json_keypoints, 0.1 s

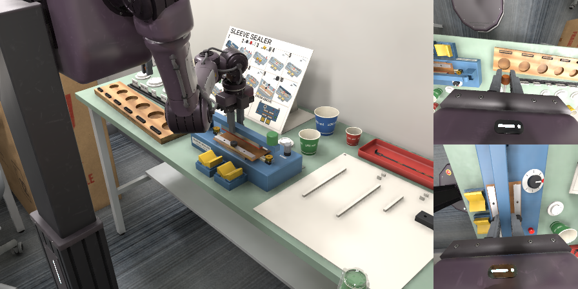R 443 -22 121, 0 0 -100, 100 -6 0, 22. L 358 294 248, 0 0 -100, 5 100 0, 17. Base. Camera -369 -870 779, 56 65 -52, 73 -68 -6
{"right": {"points": [442.8, -21.9, 240.7, 422.0, -21.1, 120.7, 463.5, -23.7, 120.7]}, "left": {"points": [358.9, 294.6, 368.3, 359.4, 312.4, 248.2, 357.5, 275.8, 248.3]}, "base": [0.0, 0.0, 0.000]}

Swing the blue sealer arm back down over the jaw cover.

{"right": {"points": [442.1, -21.7, 238.8, 432.2, -21.8, 118.8, 452.1, -23.0, 118.8]}, "left": {"points": [358.9, 294.6, 368.3, 359.0, 304.0, 248.3, 357.9, 284.0, 248.4]}, "base": [0.0, -0.1, 0.000]}
